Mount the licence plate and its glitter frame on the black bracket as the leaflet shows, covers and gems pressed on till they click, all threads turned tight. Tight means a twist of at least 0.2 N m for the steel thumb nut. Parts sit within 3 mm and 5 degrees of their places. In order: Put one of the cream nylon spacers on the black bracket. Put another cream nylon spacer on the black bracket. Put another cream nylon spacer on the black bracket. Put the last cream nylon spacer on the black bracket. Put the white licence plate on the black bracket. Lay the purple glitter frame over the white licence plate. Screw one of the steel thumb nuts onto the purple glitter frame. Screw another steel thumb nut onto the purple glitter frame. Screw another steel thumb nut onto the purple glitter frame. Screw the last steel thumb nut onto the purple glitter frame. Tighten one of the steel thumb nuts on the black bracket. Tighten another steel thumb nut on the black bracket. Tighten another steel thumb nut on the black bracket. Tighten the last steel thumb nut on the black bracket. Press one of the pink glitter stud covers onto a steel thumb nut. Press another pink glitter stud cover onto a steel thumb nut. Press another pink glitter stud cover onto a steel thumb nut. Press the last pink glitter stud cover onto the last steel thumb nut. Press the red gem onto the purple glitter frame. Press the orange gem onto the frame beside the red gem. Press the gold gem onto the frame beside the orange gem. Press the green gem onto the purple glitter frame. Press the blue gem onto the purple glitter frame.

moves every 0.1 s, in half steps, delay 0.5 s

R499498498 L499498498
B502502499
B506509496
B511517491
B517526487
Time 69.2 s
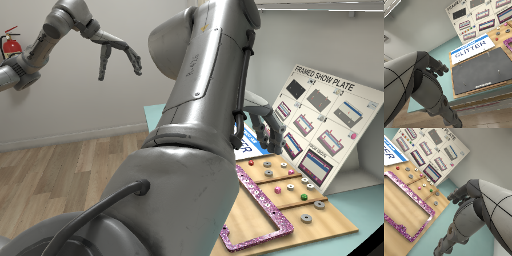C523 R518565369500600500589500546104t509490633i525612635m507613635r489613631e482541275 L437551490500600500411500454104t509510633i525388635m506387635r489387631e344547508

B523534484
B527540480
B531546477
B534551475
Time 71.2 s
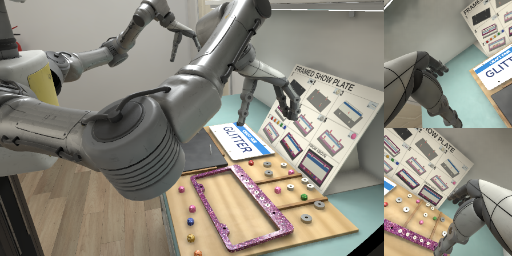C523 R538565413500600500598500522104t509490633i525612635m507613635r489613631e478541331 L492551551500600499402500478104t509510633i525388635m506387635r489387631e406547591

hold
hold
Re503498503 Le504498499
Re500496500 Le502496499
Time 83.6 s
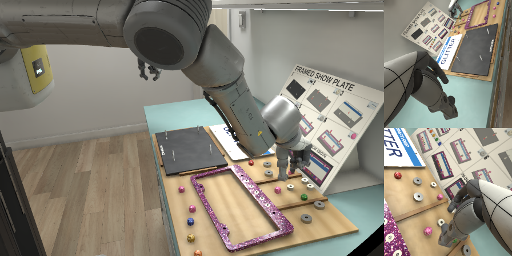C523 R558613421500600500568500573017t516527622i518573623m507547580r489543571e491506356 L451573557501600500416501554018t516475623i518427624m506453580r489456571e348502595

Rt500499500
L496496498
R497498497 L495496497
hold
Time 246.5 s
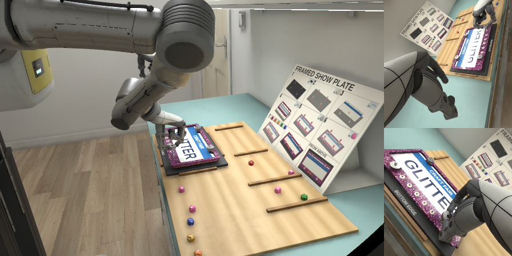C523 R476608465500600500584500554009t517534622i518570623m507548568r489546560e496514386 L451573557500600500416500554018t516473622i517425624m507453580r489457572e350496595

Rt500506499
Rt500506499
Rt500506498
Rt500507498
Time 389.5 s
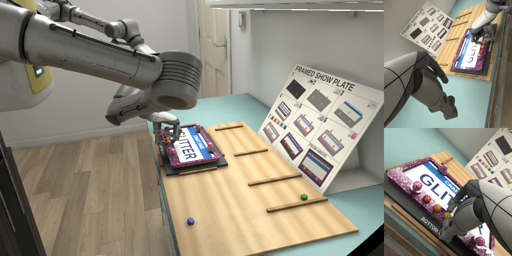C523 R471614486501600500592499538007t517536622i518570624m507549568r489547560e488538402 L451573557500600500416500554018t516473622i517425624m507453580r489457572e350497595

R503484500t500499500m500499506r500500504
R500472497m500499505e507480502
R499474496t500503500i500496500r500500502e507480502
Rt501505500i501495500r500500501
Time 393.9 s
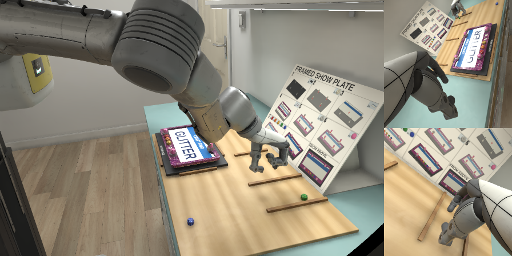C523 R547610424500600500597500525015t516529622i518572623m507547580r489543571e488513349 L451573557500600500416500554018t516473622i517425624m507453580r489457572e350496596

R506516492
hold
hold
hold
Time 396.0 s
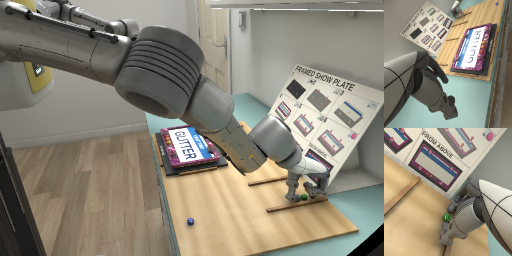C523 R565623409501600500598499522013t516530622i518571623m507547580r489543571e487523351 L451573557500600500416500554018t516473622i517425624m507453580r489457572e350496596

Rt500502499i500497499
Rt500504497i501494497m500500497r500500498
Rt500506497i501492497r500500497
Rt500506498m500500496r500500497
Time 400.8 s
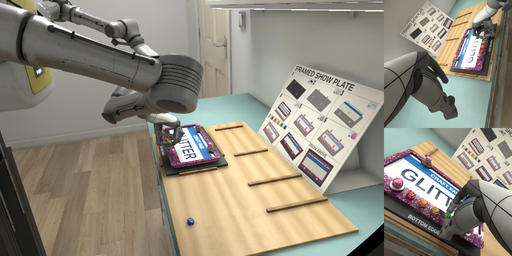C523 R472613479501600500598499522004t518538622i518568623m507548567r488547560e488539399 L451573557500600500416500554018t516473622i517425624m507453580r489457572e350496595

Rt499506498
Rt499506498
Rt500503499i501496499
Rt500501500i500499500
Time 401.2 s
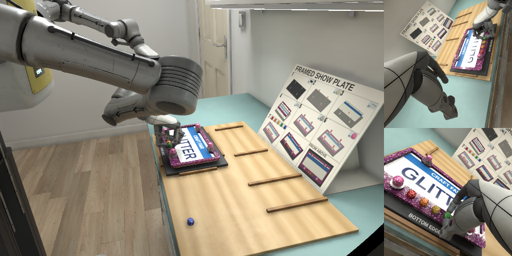C523 R472614479501600500598499522004t518538622i518567623m507548567r488547560e488540399 L451573557500600500416500554018t516473622i517425624m507453580r489457572e350496595

Rt500499500i500501500
hold
Rt500499500i500501500
Rt500499500i500501500
Rt499496500i499504500
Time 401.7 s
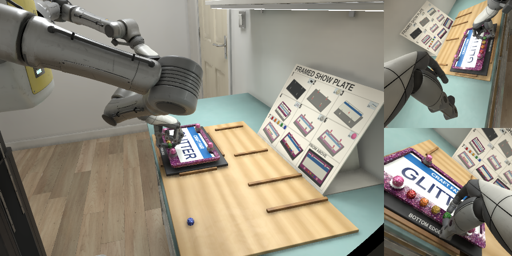C523 R472614479501600500598499522004t518538622i518568623m507548567r488547560e488540399 L451573557500600500416500554018t516473622i517425624m507453580r489457572e350496595

hold
Rt499496500i500502500m500499505r500498504
Ri500499500m500499506r501497507
R500498497m500500508r501497507
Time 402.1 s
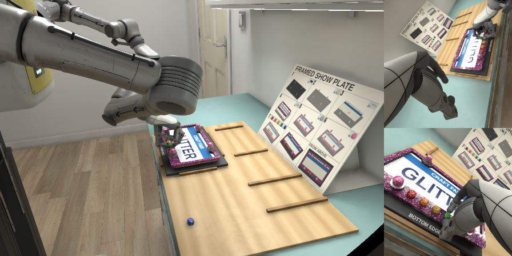C523 R472614479501600500598499522006t517536622i518569624m507548567r488547560e488540399 L451573557500600500416500554018t516473622i517425624m507453580r489457572e350496595

R502494499t500499500m500500507r500499506
R502484499t500499500m500500506r500500504
R500472497e507480502
R499474496t501504500i501496500r500500502
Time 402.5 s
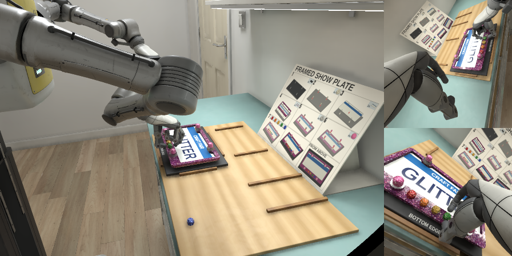C523 R472614479501600500598499522012t517532622i517573624m507548569r488546561e488540399 L451573557500600500416500554018t516473622i517425624m507453580r489457572e350496595

Rt501505500i501495500
R499498498t501505500i501495500
Rt501505500i500495500
R499502498t501505500i500495500
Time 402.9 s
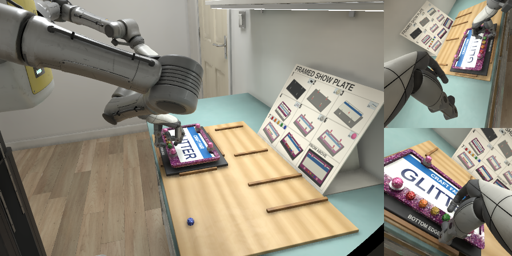C523 R473613479501600500598499522013t516531622i518572624m507547578r489544570e488539398 L451573557500600500416500554018t516473622i517425624m507453580r489457572e350496595

R499502498501502502500t501505500i500495500
R500502497t501505500i501495500
R499502496498500501500t501505500i501495500
R497504497t501505500i501495500
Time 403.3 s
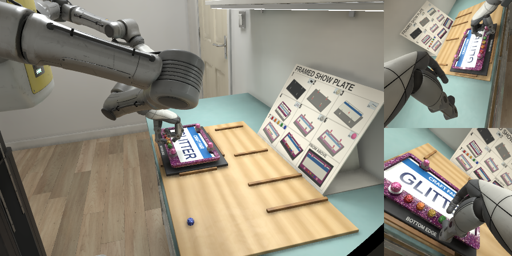C523 R473610479501600500598499522006t517535622i519567624m507547580r489544572e489537398 L451573557500600500416500554018t516473622i517425624m507453580r489457572e350496596

R499508498t500501499i500498499
R499512498t501506498i501494497m500500499r500500498
R497516497t501507497i501494497m500500496r500500497
R497516497t501511496i502490496r500500497
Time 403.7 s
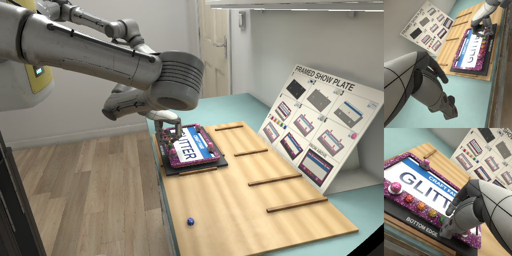C523 R473610479500600501598500521000t518541622i519561624m507547580r489544572e489538398 L451573557500600500416500554018t516473622i517425624m507453580r489457572e350496596

R497514497500500500500t501514495i502487494m500500497r500500497
Rt501514495m500500497r500500497
Rt501514495m500500497r500500497
Rt501514495m500500497r500500497
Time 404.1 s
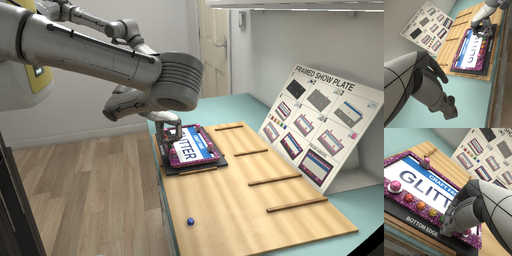C523 R473612479500600500598500521000t519544622i520557623m507547579r489544571e489538398 L451573557500600500416500554018t516473622i517425624m507453580r489457572e350496596

R498498491t501511496i501490495r500500499
R500472482498498501500t499500499i499500499m500500503r500500502e511476488
R506456458500496500500t498488501i499511501m500500506r500500506e518462463
R512462423500496500500t497484501i498516501m499500507r500500506e518462426
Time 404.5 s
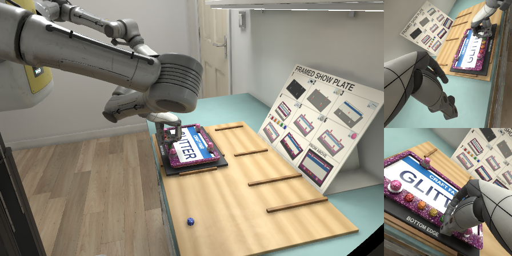C523 R473612479500600501598500521000t519546621i521556622m507547575r489544567e489539398 L450573557500600500416500554018t516473622i517425624m507453580r489457572e350496596

R517482398500494500500i498513501m500499504e510468399
R520498389500494500500t499493500m500500502e500472388
R520506389500494500500m500500501e492474385
R519510391500494500500e484474384
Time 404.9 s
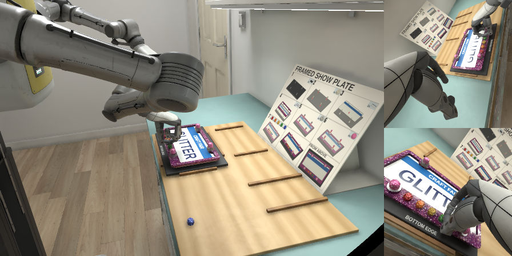C523 R473610478500600500598500522000t519545621i521557623m507547573r489544565e490537397 L451573558500600500416500554018t516473622i517425624m507453580r489457572e350497596

R520508392500494500500e475470386
R520508392500494500500e467466383
R519508391500494500500e458464388
R520508389500494500500e451458389
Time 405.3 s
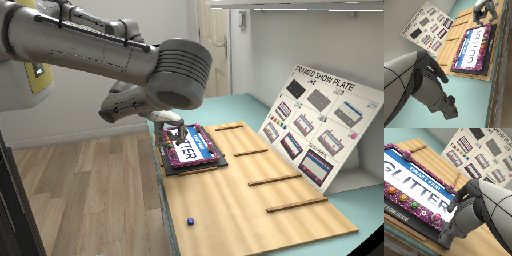C523 R477605459500600501597500526013t516530622i518572623m507547580r489544571e492530376 L451573557500600500416500554018t516473622i517425624m507453580r489457572e350496595

R519508391500494500500e444456397
R519508391500496500500e438454402
R521508391500494500500e434454412
R521512391500494500500e430454417
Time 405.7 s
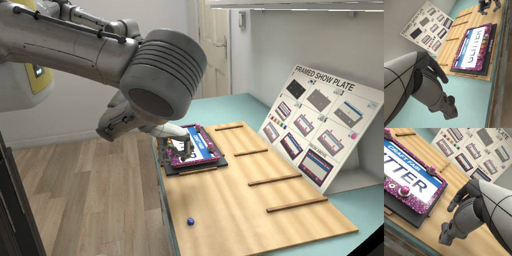C523 R482607436500600501595499530014t516529622i518572623m507547580r489544571e487523351 L451573557500600500416500554018t516473622i517425624m507453580r489457572e350496595

R516520406500496500500e444470442
R510534435e465500469
R505536466e485512486
R502518487500500500500
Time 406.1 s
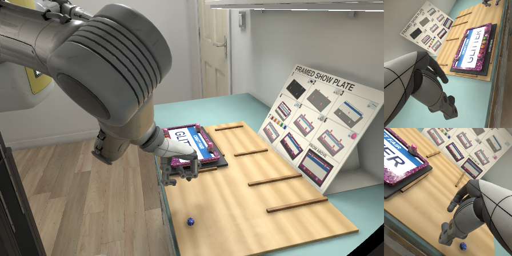C523 R486609412501600500594499535014t516529622i518572623m507547580r489544571e475514328 L451573557500600500416500554018t516473622i517425624m507453580r489457572e350496595

hold
hold
hold
R499498498
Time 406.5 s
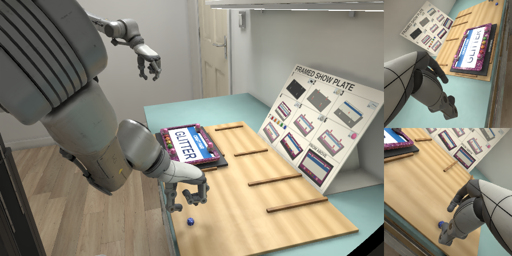C523 R490614393501600500593499538014t516529622i518572623m507547580r489544571e463508315 L450573557500600500416500554018t516473622i517425624m507453580r489457572e350496595

R499500498
R500510500
R503520500
R503524500
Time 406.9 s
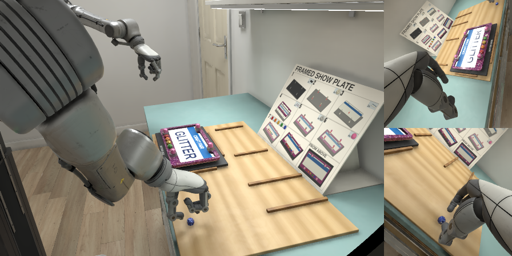C523 R490616391501600500593499538014t516529622i518572623m507547580r489544571e462510314 L451573557500600500416500554018t516473622i517425624m507453580r489457572e350496595

R498524501
R497516500
R499508498
R499504498
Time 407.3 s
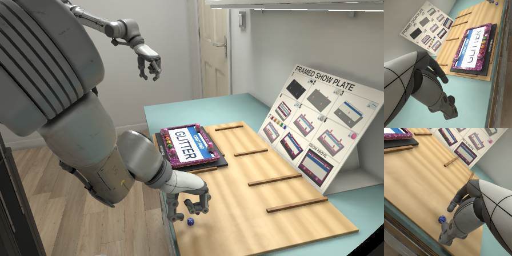C523 R491618391501600500593499538014t516529622i518572623m507547580r489544571e463510314 L451573557500600500416500554018t516473622i517425624m507453580r489457572e350496595

hold
Rt500502500i499499501
Rt501505500i500496501
hold
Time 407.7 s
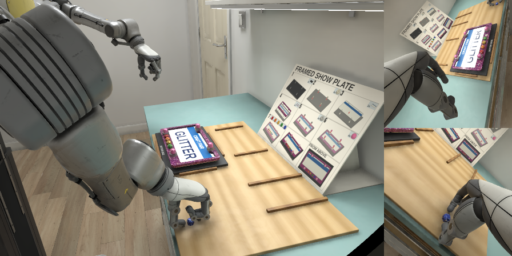C523 R491622392501600500593499538014t516529622i518572623m507547580r489544571e463514316 L451573557500600500416500554018t516473622i517425624m507453580r489457572e350496595

Rt501505500i501495500
Rt501505500i501495500
Rt501505500i501494500
Rt501505500
Rt500501500i500497499
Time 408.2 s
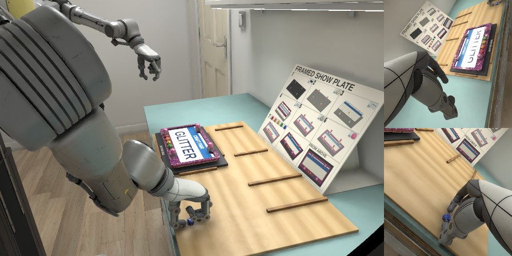C523 R491622392501600500593499538012t516531622i518571623m507547580r489544571e463515316 L451573557500600500416500554018t516473622i517425624m507453580r489457572e350496595

Rt500503498i501494497m500500498r500500498
Rt500505497i501492496m500500496r500500497
Rt500506498r500500497
Rt500506498i501493498m500500497r500500497
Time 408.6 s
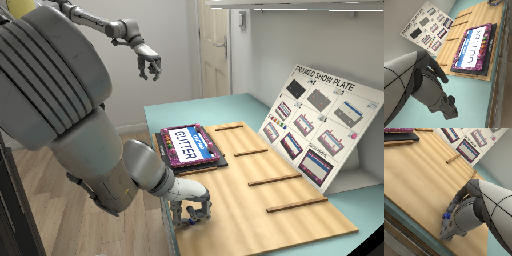C523 R491622392501600500593499538005t517537622i518569624m507547580r489544571e463514316 L451573557500600500416500554018t516473622i517425624m507453580r489457572e350496595

Rt500506498m500500497r500500497
Rt500506498m500500497r500500497
Rt500506498m500500497r500501497
Rt500506499m500500497r500501497
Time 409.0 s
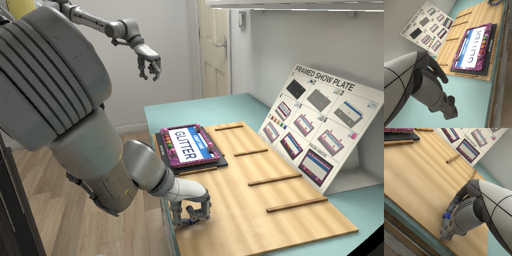C523 R491623392501600500593499538004t518538622i518567623m507547578r489544569e463515316 L451573557500600500416500554018t516473622i517425624m507453580r489457572e350496595

R497494497
R497484500t500506498m500500497r500501497
R497462505
R495446518500498500500e506464500
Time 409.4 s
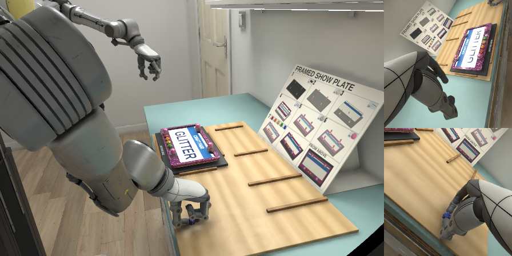C523 R491623392501600500593499538003t518538622i518567623m507547574r489544566e463515316 L451573557500600500416500554018t516473622i517425624m507453580r489457572e350496595

R488448547t500506498m500501498r500501499e528476523
R482458580e548502546
R481472597500500500500e560524565
R479484601e563534575
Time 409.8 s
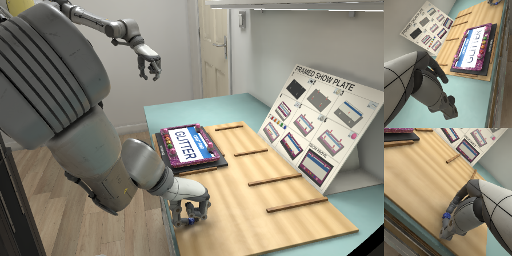C523 R491621392501600500593499538003t518538622i518567623m507547570r489545562e463514315 L451573557500600500416500554018t516473622i517425624m507453580r489457572e350496595

R478490602e563538583
R476490600e560536596
R476488600e554534599 Le498510501
R478490599e547532602
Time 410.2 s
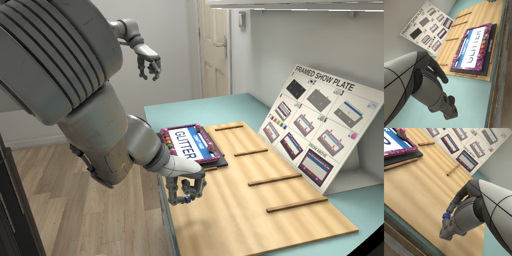C523 R489611401501600500592499538004t518538622i518567623m507548568r489546560e468510319 L450573557500600500416500554018t516473622i517425624m507453580r489457572e350496595

R478490599e541528605
R478488599e534526609
R478490599e527524607
R478490599e520520608
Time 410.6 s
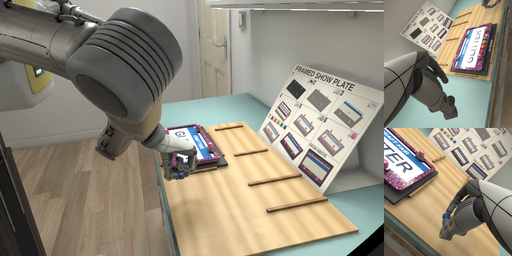C523 R485608423501600501592499538004t518538622i518567623m507548567r489547560e481517337 L451573557500600500416500554018t516473622i517425624m507453580r489457572e350496596

R477492598e513518606
R478496594e505520600
R484514567e498524571
R491530535
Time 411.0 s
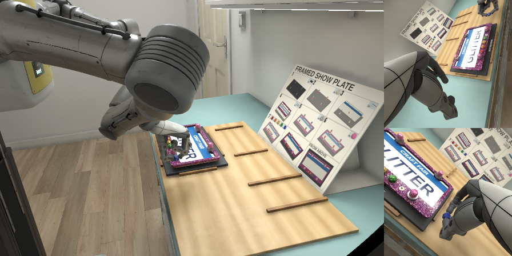C523 R480606446501600500592499538004t518538622i518567623m507548567r489547560e490524360 L451573557500600500416500554018t516473622i517425624m507453580r489457572e350497595

R496522511
R499506498
R497500497
hold
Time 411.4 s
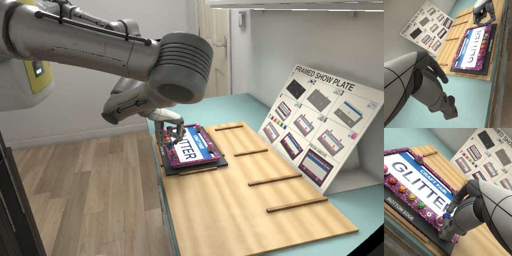C523 R475605467500600500592500538004t518538622i518567623m507548567r489547560e493528383 L451573557500600500416500554018t516473622i517425624m507453580r489457572e350497596

hold
hold
R500506497
R500512497t500506498m500501500
